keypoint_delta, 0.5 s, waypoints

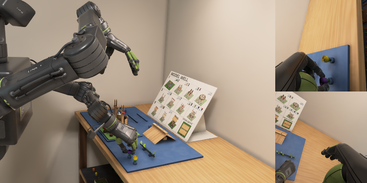R -60 209 1033, 0 100 0, 99 0 15, 96, tips 15 -12 123, 21 106 124, 4 106 125, -13 107 122, -28 104 102. L -9 560 1105, 21 91 37, -92 5 40, 6, tips 15 -31 124, 16 -59 126, 6 -44 69, -10 -40 61, -21 -39 55. Base. Camera 601, 1 26 96, 100 -4 0

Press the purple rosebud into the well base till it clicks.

R500500500500500500500500500t500500500 L500486500505499498494500502t501494498i500505499m500500497r500499498l500500499 B500500500
